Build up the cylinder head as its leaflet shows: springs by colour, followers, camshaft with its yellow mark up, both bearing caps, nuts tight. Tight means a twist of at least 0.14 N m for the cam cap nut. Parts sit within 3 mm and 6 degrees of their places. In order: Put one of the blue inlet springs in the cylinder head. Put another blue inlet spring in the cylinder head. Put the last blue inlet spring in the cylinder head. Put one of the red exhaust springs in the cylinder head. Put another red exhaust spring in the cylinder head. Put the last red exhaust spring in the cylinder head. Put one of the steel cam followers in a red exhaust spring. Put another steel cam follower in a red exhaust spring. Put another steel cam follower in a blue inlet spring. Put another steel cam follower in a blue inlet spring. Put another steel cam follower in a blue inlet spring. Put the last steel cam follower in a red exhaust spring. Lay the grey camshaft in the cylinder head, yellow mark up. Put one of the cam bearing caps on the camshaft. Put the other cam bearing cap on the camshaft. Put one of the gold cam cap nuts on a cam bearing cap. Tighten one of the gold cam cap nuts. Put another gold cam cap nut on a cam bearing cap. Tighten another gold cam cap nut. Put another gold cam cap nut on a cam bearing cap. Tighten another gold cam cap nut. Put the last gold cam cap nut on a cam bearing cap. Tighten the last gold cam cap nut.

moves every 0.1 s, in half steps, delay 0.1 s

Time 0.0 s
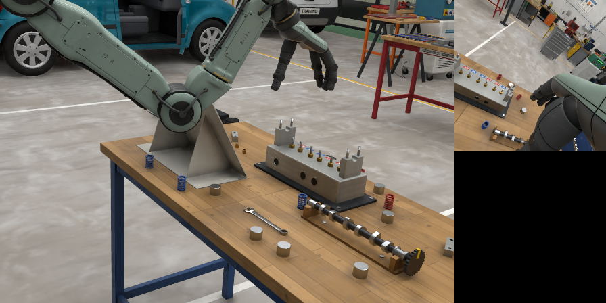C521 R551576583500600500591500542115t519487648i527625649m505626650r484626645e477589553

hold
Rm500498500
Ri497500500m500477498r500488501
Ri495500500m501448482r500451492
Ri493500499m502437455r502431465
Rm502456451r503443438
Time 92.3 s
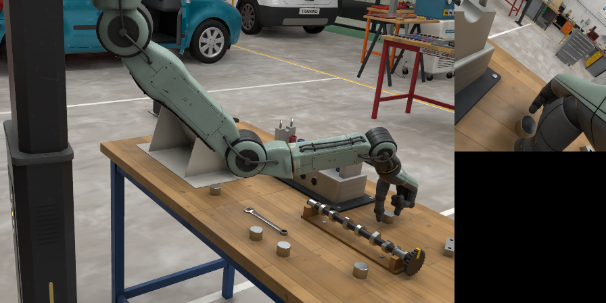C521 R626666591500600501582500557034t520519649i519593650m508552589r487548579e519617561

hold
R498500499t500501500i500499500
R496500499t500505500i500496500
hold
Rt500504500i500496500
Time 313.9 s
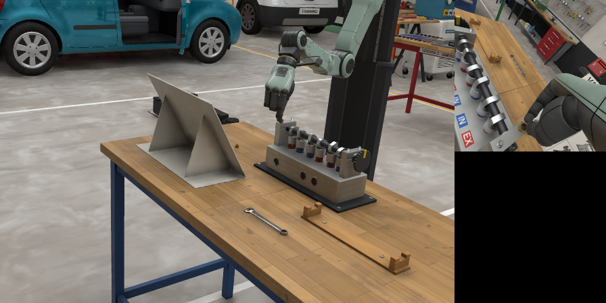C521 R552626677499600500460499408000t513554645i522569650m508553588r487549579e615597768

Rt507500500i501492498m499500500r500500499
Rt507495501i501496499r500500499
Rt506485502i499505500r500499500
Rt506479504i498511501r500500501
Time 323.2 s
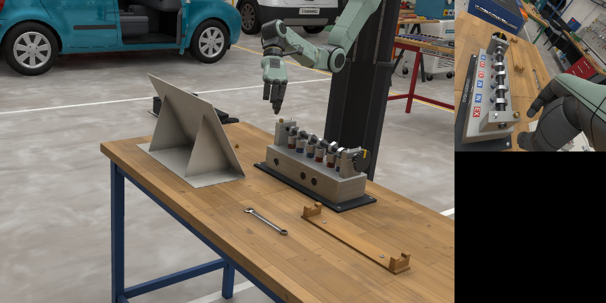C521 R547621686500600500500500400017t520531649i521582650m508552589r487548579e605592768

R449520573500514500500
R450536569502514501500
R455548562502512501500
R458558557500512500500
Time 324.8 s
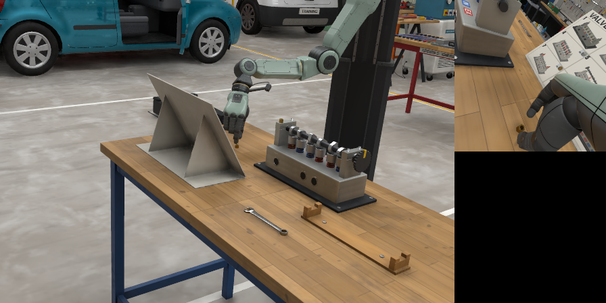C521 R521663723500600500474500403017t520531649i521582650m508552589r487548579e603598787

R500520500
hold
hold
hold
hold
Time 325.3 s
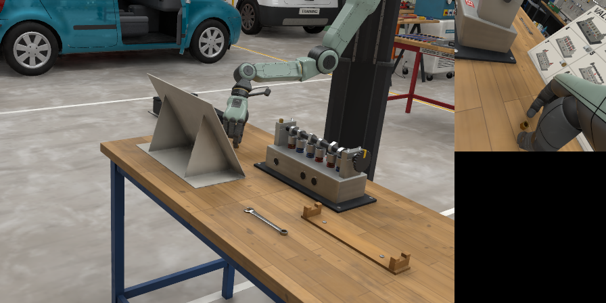C521 R520667724500600500474500403017t520531649i521582650m508552589r487548579e602597787

R501504498t500504500i500496500
R499508497t500505500i500495500
R501506498t500505500i500495500
R502504501t499504500i500495500
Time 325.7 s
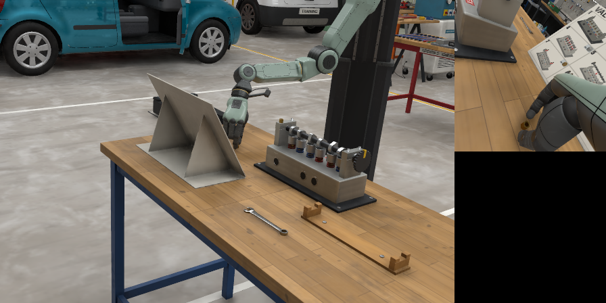C521 R520668723500600500474500403011t520535649i521578650m508552589r487548579e602597787

Rt500504500i501495500
Rt500504500i501495500
Rt500504500i501494500
Rt500504500i500495500
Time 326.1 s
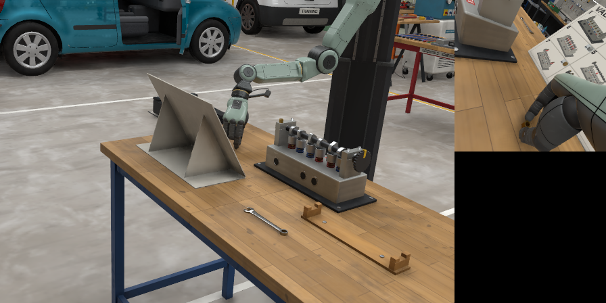C521 R521668723500600500474500403004t520539649i522572650m508552589r487548579e602597787

R500502500t500504500i501494500
Rt500503499i500496499
Rt501509497i502491496m500500497r500501497
Rt501515495i502485494m500500496r500500496
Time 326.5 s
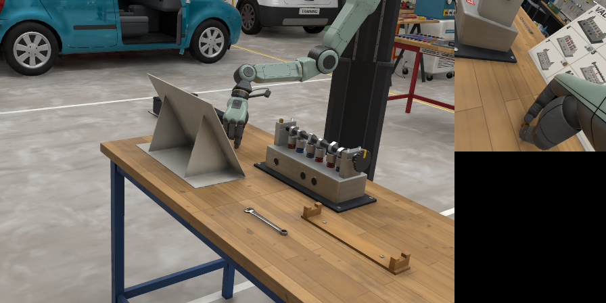C521 R520668723500600500474500403001t519541649i522569651m508552589r487548579e602597787

Rm500500496
Rt502515495i502485495m500500496r500500497
Rm500500496r500500497
Rm500500496r500500497
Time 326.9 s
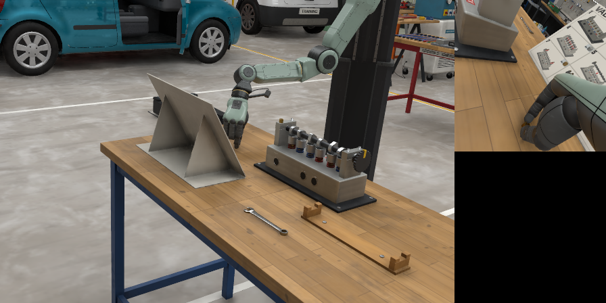C521 R520668723500600500474500403000t519542648i522568650m508553584r487548574e602597787

R500500500m500500496r500501497
R500494500m500500496r500501497
R500486500
R500478500m500501497r500501497
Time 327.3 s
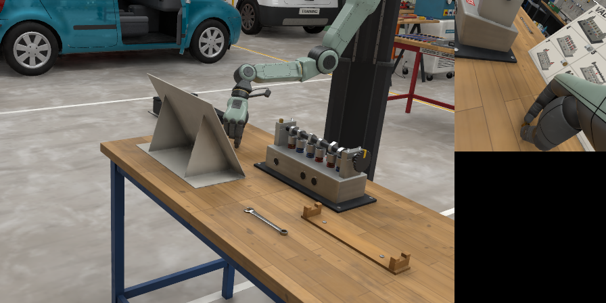C521 R521668723500600500474500403000t519542648i522568650m508553579r487549570e602597787

R500476500
R501476498500498500500
R503476497500494500500t503514496r500502499
R506466494500488500500
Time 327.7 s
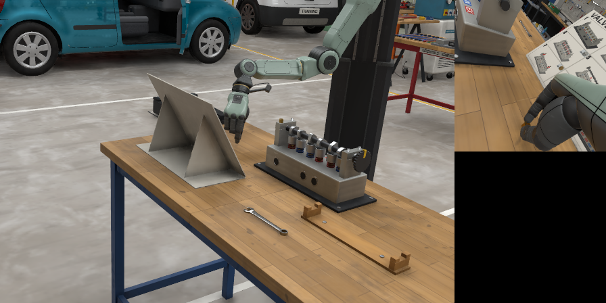C521 R521662723500600500475500403000t519542648i522568650m508554576r487550568e603598787

R509454493501482498500
R512442491501474498500
R517436489500470500500
R526434482498468499500
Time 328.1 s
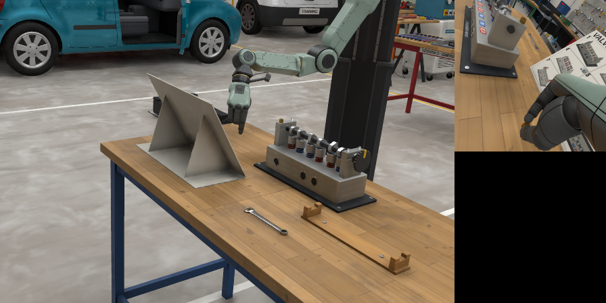C521 R523652721500600500491500400000t519542648i522568650m508554576r487552567e601596786

R532438475501466498500
R536444470501466498500
R538450465501466498500
R543456462501466498500
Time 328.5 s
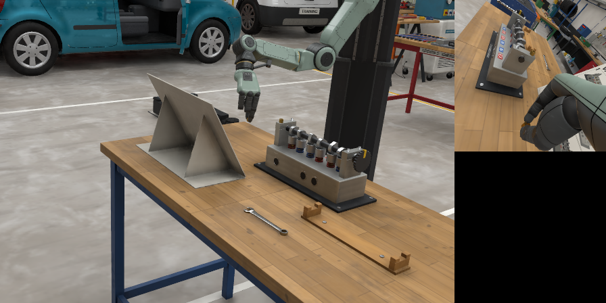C521 R530639716499600499516500401000t519542648i522568650m508554576r487552567e598594783

R548458460501466498500
R551458459501468498500
R551458459501468498500
R549460458501466498500
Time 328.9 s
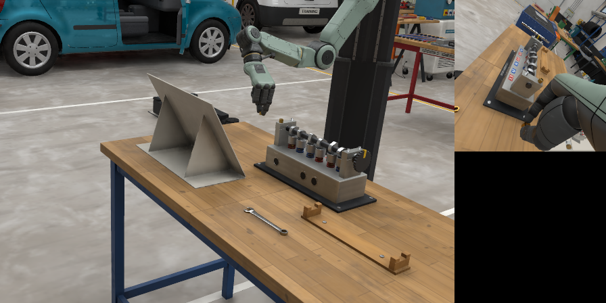C521 R541629707499600500540500408000t519542648i522568650m508554576r487552567e597591777

R546462459501466498500
R546468459501468498500
R547474457499468497500
R550484456501466498500t504515495m500500499
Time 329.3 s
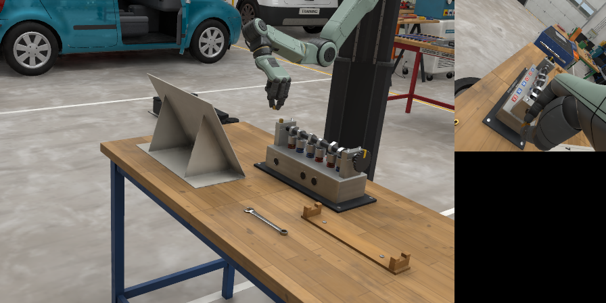C521 R551622698500600500562500422000t519542648i522568650m508554576r487552567e596587769

R548492453500468500500
R545498452500470500500
R539502456501470498500
R525510471499474497500
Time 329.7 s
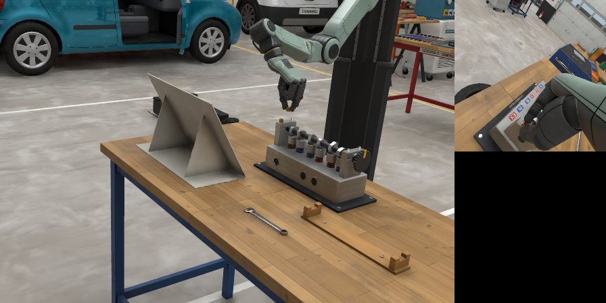C521 R561620687500600500579500439000t520542648i522568650m508554576r487552567e597582760

R512514483498480499500
R504514495500486500500
R500510500500490500500
R500506500
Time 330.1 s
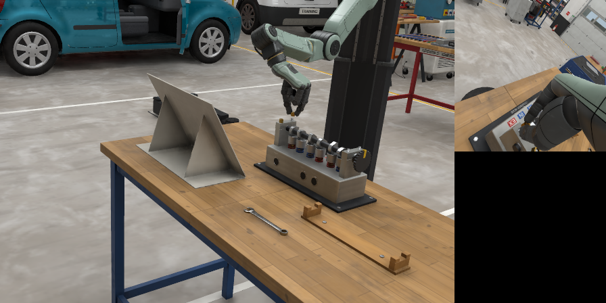C521 R564623684501600501587500451000t520542648i522568650m508554576r487552567e596578754

hold
hold
hold
R497500501
R497502501
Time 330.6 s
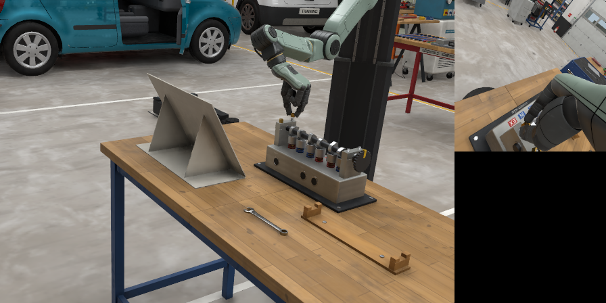C521 R564624684500600500588500452000t520542648i522568650m508554576r487552567e596578754

R498504499
R498506499
R500506500
hold
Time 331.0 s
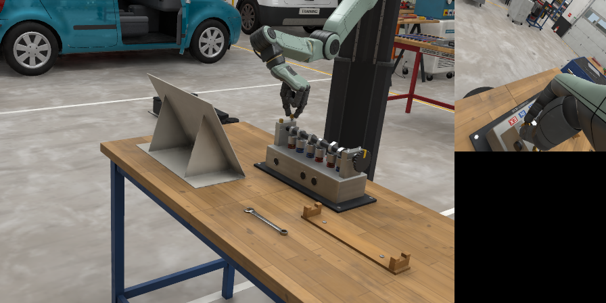C521 R564625684500600500588500452000t520542648i522568650m508554576r487552567e595578754

R502504501
R502506501
R500508500t502515496
R500506500
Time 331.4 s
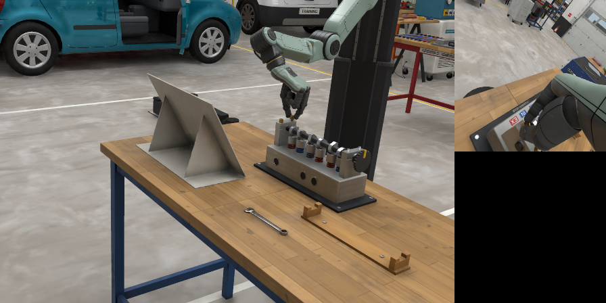C521 R564626684500600500588500452000t520542648i522568650m508554576r487552567e596578754

hold
R500504500
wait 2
R500504500500508500500t502517494i503483494
R500504500500518500500
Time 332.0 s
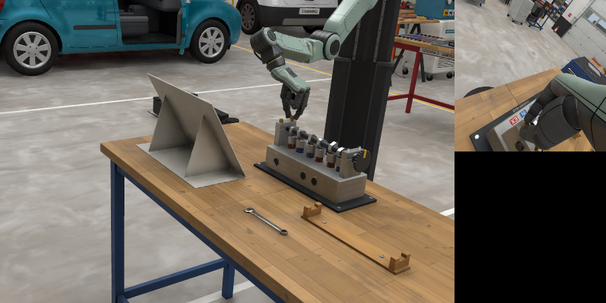C521 R564626684500600500588500452000t520542649i522568650m508554576r487552567e596578754

R498504499500528500500
R499504497500536500500i503483493
R499504497500542500500
R500504500500546500500
